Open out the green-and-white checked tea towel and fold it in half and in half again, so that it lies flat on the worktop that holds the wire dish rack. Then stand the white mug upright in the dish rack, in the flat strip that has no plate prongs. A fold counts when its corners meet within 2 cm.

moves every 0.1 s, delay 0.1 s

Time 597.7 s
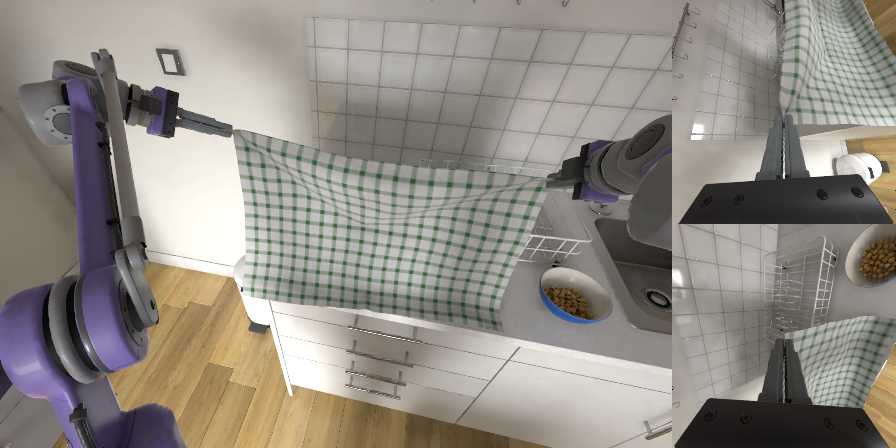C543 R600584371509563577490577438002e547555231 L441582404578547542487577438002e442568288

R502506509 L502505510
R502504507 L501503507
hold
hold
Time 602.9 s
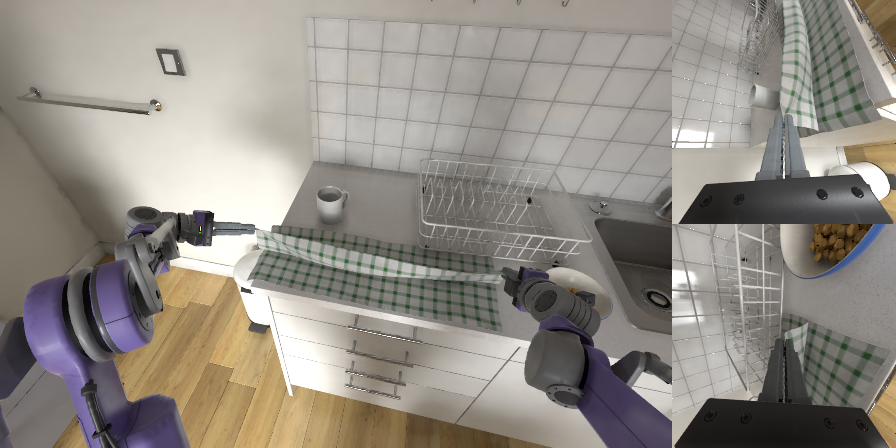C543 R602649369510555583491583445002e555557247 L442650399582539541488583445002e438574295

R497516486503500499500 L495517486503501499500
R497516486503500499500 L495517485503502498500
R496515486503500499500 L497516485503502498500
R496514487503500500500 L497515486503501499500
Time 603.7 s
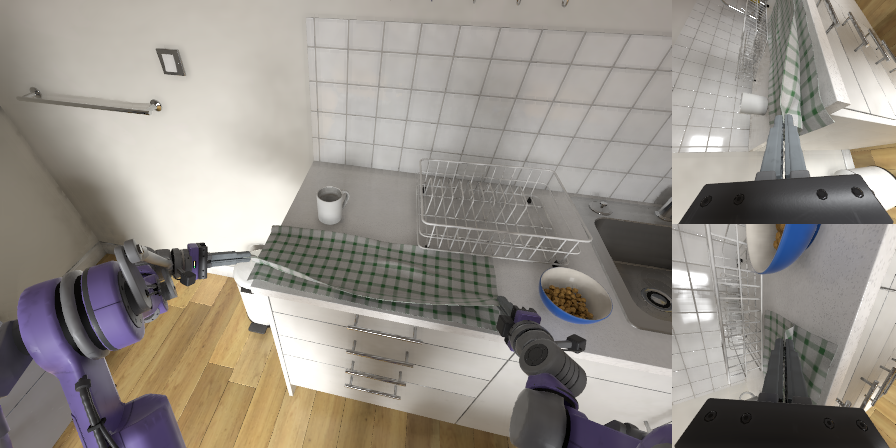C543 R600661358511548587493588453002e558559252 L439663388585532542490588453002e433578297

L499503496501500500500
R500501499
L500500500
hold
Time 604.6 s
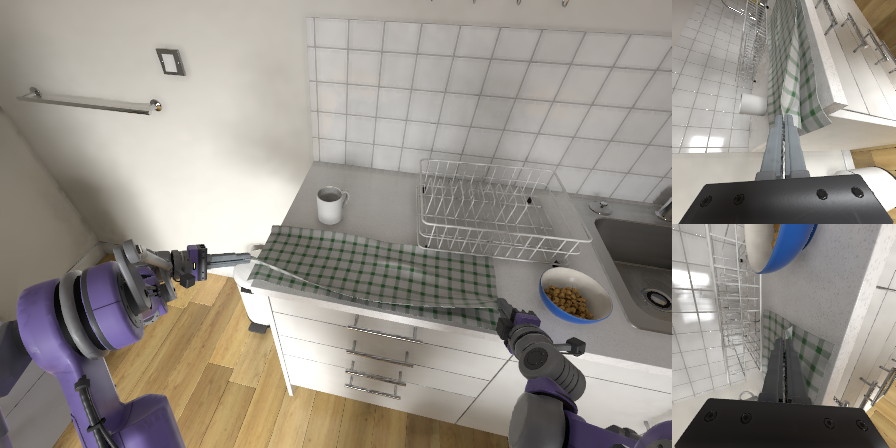C543 R600661358511548587493588453002e558559252 L439663388585532542490588453002e433578297

R504484514497500501500 L504480517497499501500
R504484515497500500500 L504479519497499501500
R503484514497500500500 L504478519497498502500
R503484514497500501500 L505478519497498502500
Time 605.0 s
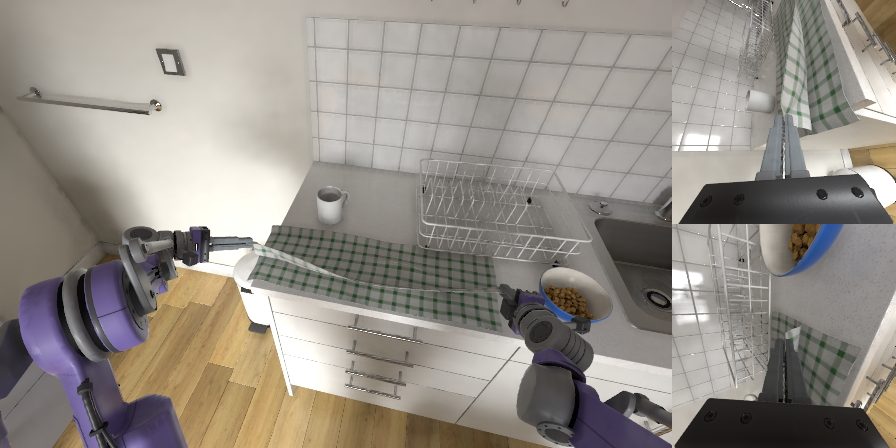C543 R601656363510552585492586449002e556558248 L441656394584535541489586449002e436576296

R503483515497500501500 L505478520497499501500
R503483516497500501500 L505479521497499501500
R502484515497500501500 L504478521497498501500
R503484514498500500500 L504477520497498501500
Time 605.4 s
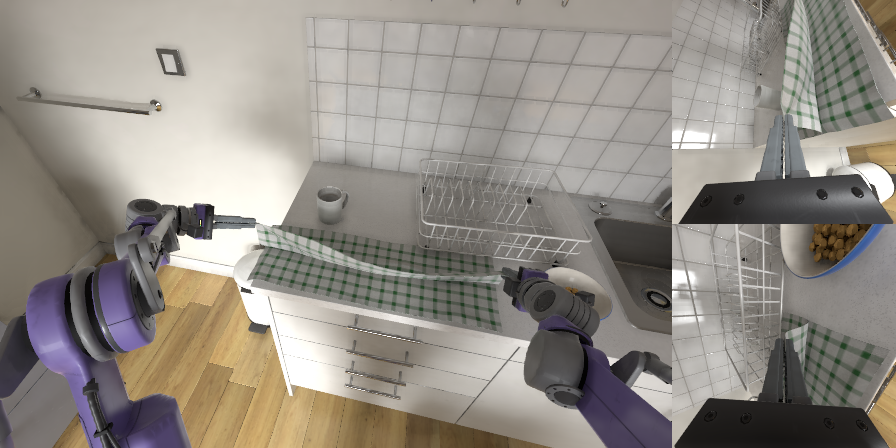C543 R602648371510557582491582444002e555557246 L443645404582540541488582444002e439575296

R504484513498500500500 L504478520497499502500
R503485514497500501500 L504479520497499502500
R503486515497500501500 L504481521497499501500
R503486514498500501500 L505483521496499501500
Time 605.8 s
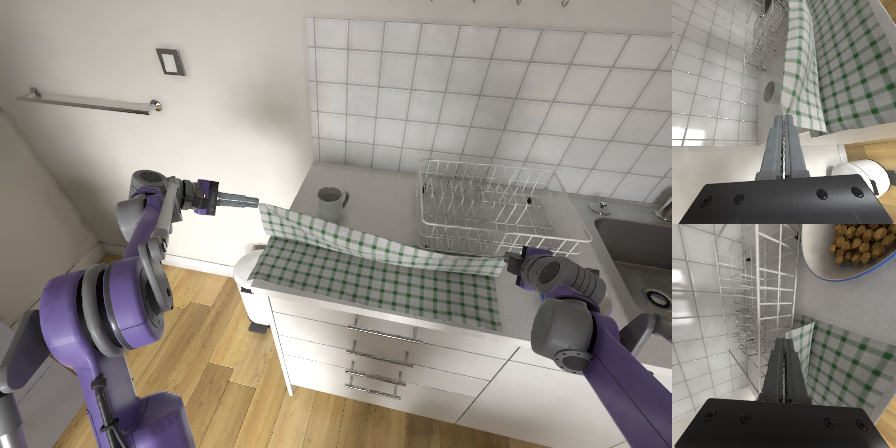C543 R604641377509560579491580440002e555557247 L445635412581544540487579440002e440576298

R503487514498500500500 L505484522497499501500
R503488514498500500500 L505485522497498502500
R503489514 L504487522497498502500
R503489514499500501500 L504488521498499501500
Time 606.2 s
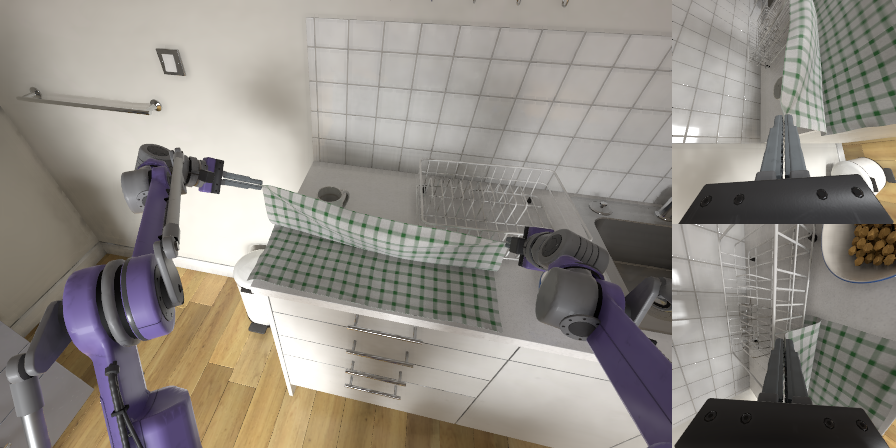C543 R605635383509563577490578438002e556558250 L446628421579548539486575436002e440580303

R502491512498500501500 L504492519498499501500
R501494509498500500500 L504496516497498502500
R501498505 L503502511
R501502503 L502507508
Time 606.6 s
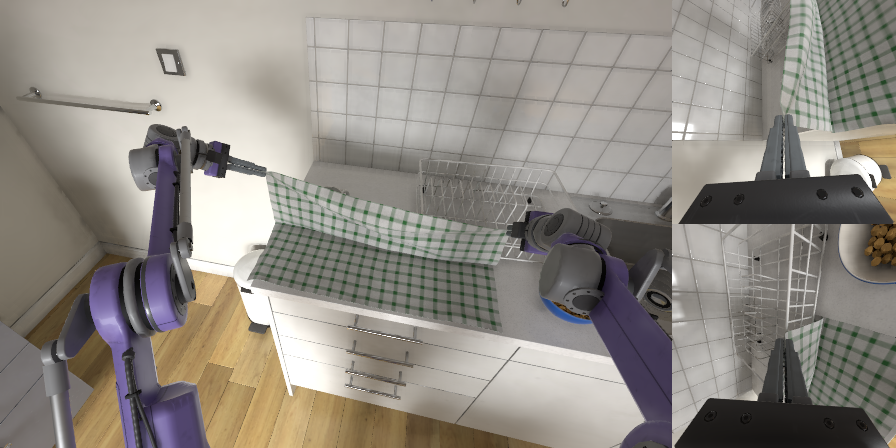C543 R606631388508565576490576436002e557559253 L448624429577551538485572432002e440587309

R500505502 L501512505
R499507501 L500515503
R499509499 L500516499501501499500
R499510496501500500500 L499516495502501498500
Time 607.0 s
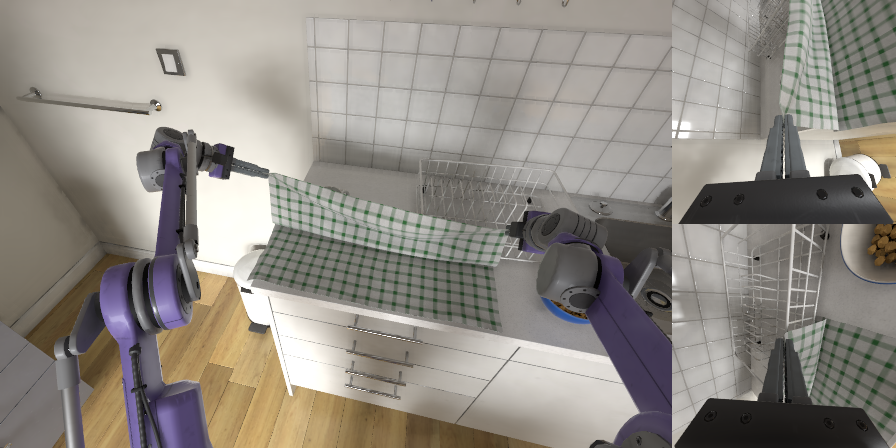C543 R606633389508565576490576436002e557560254 L449629432577551538486572432002e440590311

R499511493 L498516490503501498500
R498512490501500500500 L498516487503501499500
R498513489502500500500 L497517486503502499500
R498513489502500499500 L496517485503502498500
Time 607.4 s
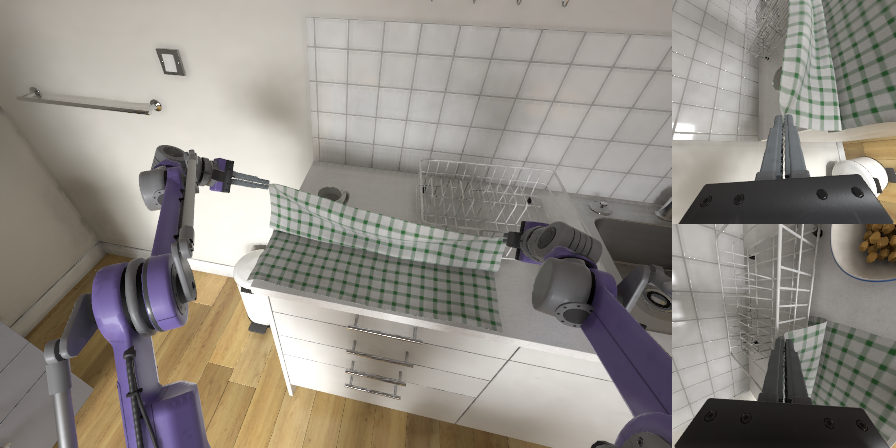C543 R605638386508564577490577437002e557559254 L448636429579548539487575436002e440587309

R497514488502500499500 L495517484503501498500
R496515486503500499500 L495517482503501499500
R497516485503500500500 L496518481503502499500
R497516484503500500500 L496518479503502498500
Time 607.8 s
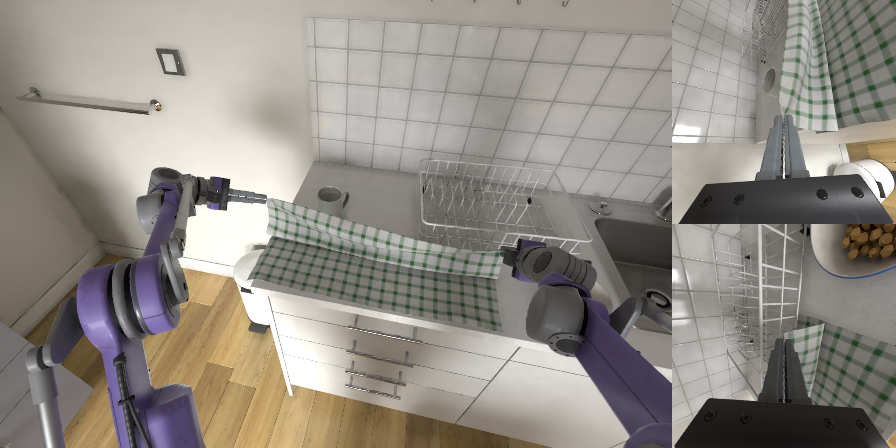C543 R604644381509560579491580441002e557559252 L447644422580544540487579440002e439583306

R497516484503500499500 L496518479504501498500
R496515485503500499500 L496517479504501498500
R496515485503500499500 L496516479504501498500
R497515485503500499500 L496515479504502499500
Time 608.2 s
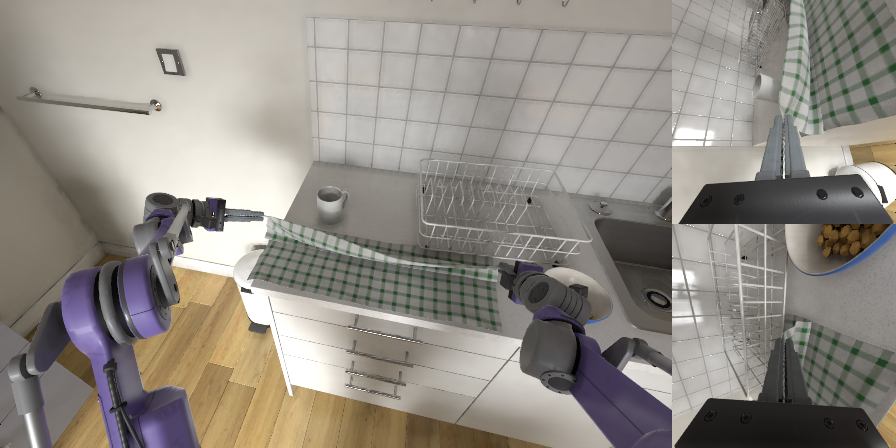C543 R603650375510556582491583444002e557559251 L445651414582539541488582444002e438581303

R497514485504500499500 L496515480504502499500
R498514485504500499500 L496515480504501498500
R498514486504500499500 L495515481504501498500
R498513486503500500500 L495514482504502499500
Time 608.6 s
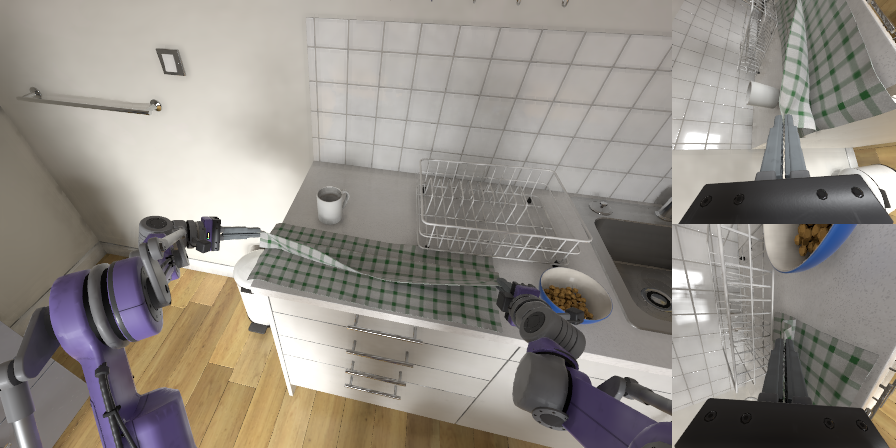C543 R601657367511551586493586450002e558559252 L443658404584534542490586450002e436581302

R498512487503500500500 L495514483504502499500
R498511487503500499500 L496513483505501498500
R498510488503500499500 L496512484505500498500
R498510488503500499500 L496511485504500499500
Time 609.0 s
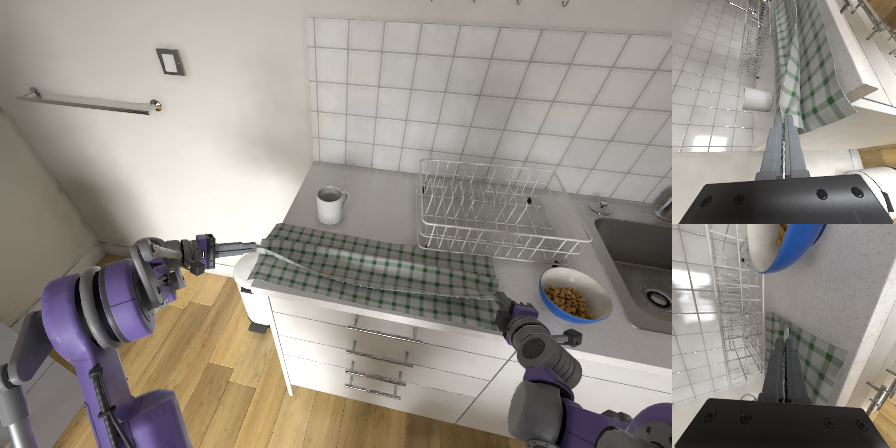C543 R601662361511546588493589454002e560561256 L441664396585529543491590457002e433582302

R498510489 L497510485504500499500
R498509490502500500500 L497510485504500500500
R498507492502500500500 L497508487504501500500
R498506493502500500500 L498507490504501499500
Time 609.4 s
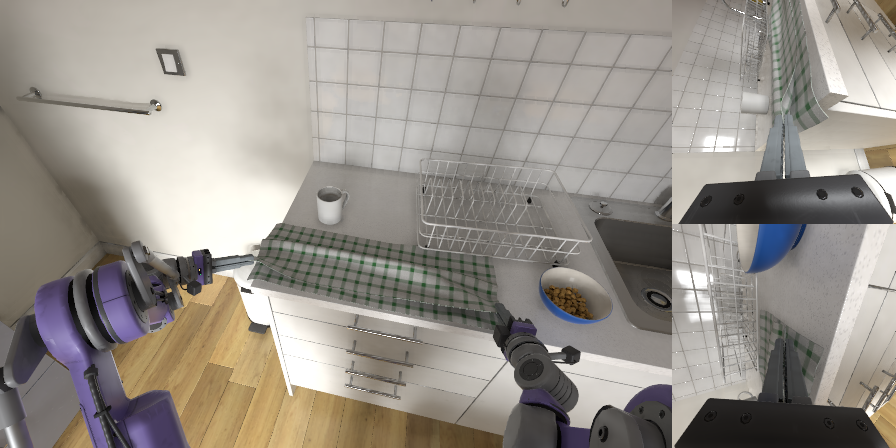C543 R600666357511543589494590457002e563563259 L440669391586526545492592462002e430583302

R499504495502500499500 L499505493
R500503497 L499504495502500499500
R500502498 L499502498501500500500
hold
